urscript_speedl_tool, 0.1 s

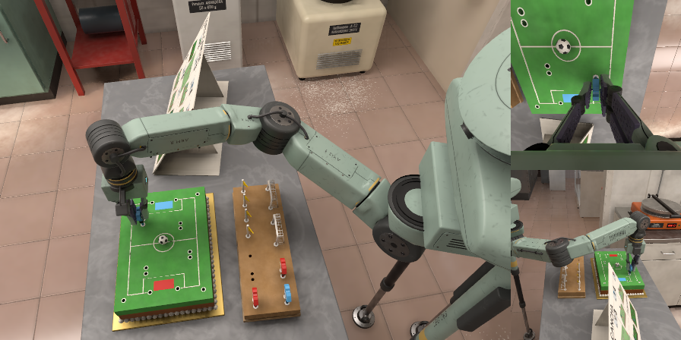R -279 795 492, -1 100 0, -99 -1 -14, 14. Base. Camera 907, 0 79 62, 100 0 0

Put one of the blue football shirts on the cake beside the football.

speedl(in_tool([0.000, 0.000, 0.000, 0.00, 0.00, 0.00]), a=5)
rq_move(203)
set_base([0.000, 0.000, 0.00])
